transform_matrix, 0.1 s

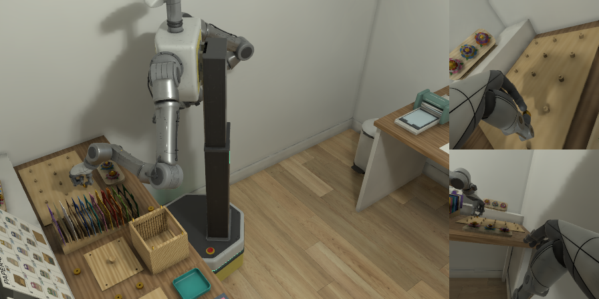R 162 -140 58, 32 54 -78, 87 16 47, 104, tips 9 -10 133, 25 112 135, 6 113 135, -11 113 131. L 461 324 45, 1 -3 -100, -100 -5 -1, 0, tips 18 -39 123, 19 -63 124, 7 -47 74, -11 -44 66. Base. Camera -226 1709 1349, 3 -79 -62, -100 -4 0
right matrix: -0.372 0.871 0.322 0.162 0.830 0.156 0.536 -0.140 0.416 0.467 -0.780 0.058; gripper: 0.104; thumb: 0.009 -0.010 0.133; index: 0.025 0.112 0.135; middle: 0.006 0.113 0.135; ring: -0.011 0.113 0.131
left matrix: 0.051 -0.999 0.012 0.461 -0.998 -0.051 -0.033 0.324 0.034 -0.010 -0.999 0.045; gripper: 0.000; thumb: 0.018 -0.039 0.123; index: 0.019 -0.063 0.124; middle: 0.007 -0.047 0.074; ring: -0.011 -0.044 0.066
base: 0.000 0.000 0.000

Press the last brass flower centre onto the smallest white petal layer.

right matrix: -0.372 0.871 0.322 0.162 0.829 0.155 0.537 -0.140 0.417 0.467 -0.780 0.058; middle: 0.007 0.113 0.135
left matrix: -0.054 -0.998 0.026 0.459 -0.998 0.053 -0.044 0.278 0.042 -0.028 -0.999 0.064; thumb: 0.018 -0.043 0.121; index: 0.020 -0.059 0.122
